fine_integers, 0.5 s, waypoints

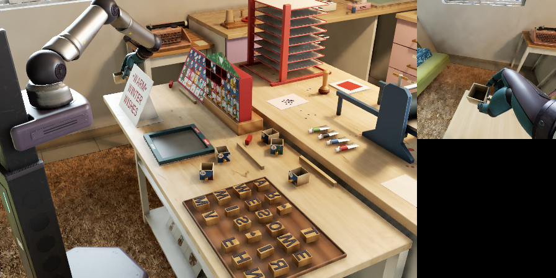R 553 406 105, -53 21 -82, 37 93 0, 25, tips 15 19 125, 15 73 125, 6 45 63, -10 42 56, -22 42 51. Base. Camera -396 -1256 788, 58 66 -49, 74 -67 -3
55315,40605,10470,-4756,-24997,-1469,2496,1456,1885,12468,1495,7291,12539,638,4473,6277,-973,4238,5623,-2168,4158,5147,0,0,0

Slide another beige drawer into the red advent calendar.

60561,35675,16777,-10058,-25779,-2062,952,1518,3027,12219,1624,6119,12332,638,4475,6268,-979,4269,5579,-2134,4158,5145,1,-7,1
